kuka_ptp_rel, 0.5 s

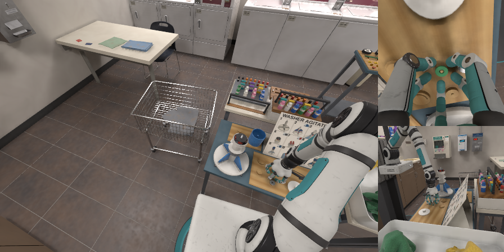R joints 25 49 113 0 18 -128, 474 -193 747, 0 0 -100, -23 97 0, 39, tips 0 -28 147, 27 -9 147, 16 22 147, -16 23 147, -26 -9 146. Torso joints 705. Base. Camera 15 206 1645, 59 17 -79, 28 -96 0

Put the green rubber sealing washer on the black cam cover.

PTP_REL {A1 -0.05, A2 0.54, A3 -0.19, A4 0.01, A5 -0.35, A6 0.04}
GRIP(29.5)
SET_thumb({thumb_x 0.0, thumb_y 6.6, thumb_z -0.2})
SET_index({index_x -5.1, index_y 1.2, index_z 0.5})
SET_middle({middle_x -4.0, middle_y -4.9, middle_z 0.2})
SET_ring({ring_x 3.0, ring_y -4.8, ring_z 0.2})
SET_little({little_x 4.3, little_y 2.2, little_z 0.9})
